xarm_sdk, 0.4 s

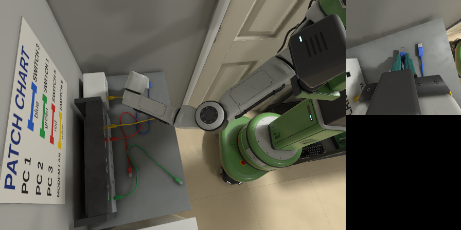R 865 -94 39, 5 -50 -87, -100 -9 0, 13. Base. Camera 779 457 919, -9 -41 -91, -99 -4 12
arm.set_servo_cartesian([865.3, -93.5, 39.2, 179.9, -30.1, -84.5])
arm.set_gripper_position(114)
base.move(0.0, 0.0, 0.0)

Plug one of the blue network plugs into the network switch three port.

arm.set_servo_cartesian([865.5, -5.9, 100.0, 180.2, -30.4, -63.4])
arm.set_gripper_position(0)
base.move(0.3, 0.0, 0.0)
